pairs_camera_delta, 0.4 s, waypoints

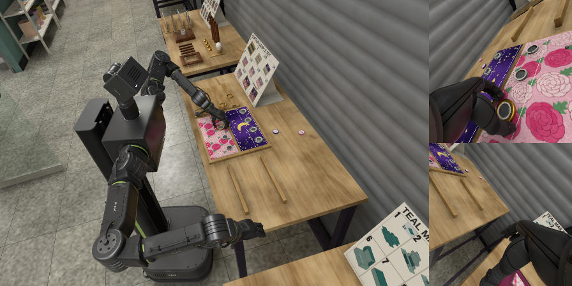R 100 303 919, 13 70 70, 84 -45 30, 81, tips 13 -10 103, 18 89 104, 3 89 105, -11 90 102, -24 88 86. L 35 -92 1588, 15 71 69, -95 -9 30, 50, tips 13 -7 104, 20 -69 106, 5 -69 106, -9 -34 55, -18 -33 49. Base. Camera 1065, -13 -71 -70

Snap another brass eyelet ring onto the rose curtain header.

R: position x=+0 y=+0 z=+0 | L: position x=-1 y=-3 z=-2 rotation rx=+0.0 ry=+0.0 rz=+0.0 grip=+6 thumb thumb_x=+0 thumb_y=+3 thumb_z=+0 index index_x=+0 index_y=-3 index_z=+0 middle middle_x=+0 middle_y=-3 middle_z=+0 ring ring_x=+0 ring_y=+0 ring_z=+0 little little_x=+0 little_y=+0 little_z=+1 | base forward=+0 left=+0 turn_left=+0.0
